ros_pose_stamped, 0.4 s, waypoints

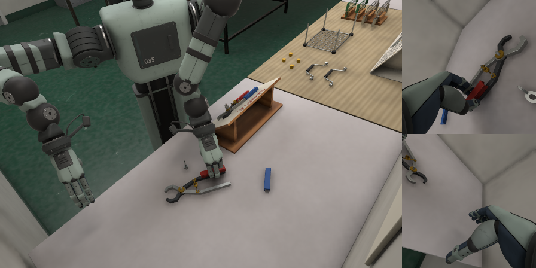R 438 -327 111, 0 -1 -100, 99 11 0, 81, tips 13 -10 103, 18 89 104, 3 89 105, -11 90 102. L 482 10 24, 7 8 -99, -99 13 -6, 11, tips 12 -27 104, 19 -50 105, 5 -50 105, -9 -36 47. Base. Camera 966 -157 675, -69 21 -69, 39 92 -11
right_pose: {position: {x: 0.4376, y: -0.3274, z: 0.1113}, orientation: {x: 0.668, y: 0.744, z: -0.005, w: 0.003}}
right_gripper: {position: 0.0806}
right_thumb: {thumb_x: 0.0126, thumb_y: -0.0103, thumb_z: 0.1033}
right_index: {index_x: 0.0177, index_y: 0.0890, index_z: 0.1043}
right_middle: {middle_x: 0.0033, middle_y: 0.0895, middle_z: 0.1053}
right_ring: {ring_x: -0.0105, ring_y: 0.0899, ring_z: 0.1022}
left_pose: {position: {x: 0.4816, y: 0.0104, z: 0.0235}, orientation: {x: -0.661, y: 0.749, z: 0.006, w: 0.051}}
left_gripper: {position: 0.0106}
left_thumb: {thumb_x: 0.0122, thumb_y: -0.0265, thumb_z: 0.1041}
left_index: {index_x: 0.0193, index_y: -0.0497, index_z: 0.1050}
left_middle: {middle_x: 0.0051, middle_y: -0.0498, middle_z: 0.1049}
left_ring: {ring_x: -0.0091, ring_y: -0.0365, ring_z: 0.0466}
base: {forward: 0.0000, left: 0.0000, turn_left: 0.000}

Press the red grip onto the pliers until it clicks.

right_pose: {position: {x: 0.4375, y: -0.3274, z: 0.1112}, orientation: {x: 0.668, y: 0.744, z: -0.005, w: 0.003}}
left_pose: {position: {x: 0.4796, y: 0.0107, z: 0.0113}, orientation: {x: -0.660, y: 0.750, z: 0.006, w: 0.051}}
left_gripper: {position: 0.0000}
left_thumb: {thumb_x: 0.0132, thumb_y: -0.0475, thumb_z: 0.0961}
left_index: {index_x: 0.0178, index_y: -0.0408, index_z: 0.1010}
left_middle: {middle_x: 0.0046, middle_y: -0.0399, middle_z: 0.1004}
left_ring: {ring_x: -0.0092, ring_y: -0.0366, ring_z: 0.0466}
base: {forward: 0.0001, left: 0.0000, turn_left: 0.000}
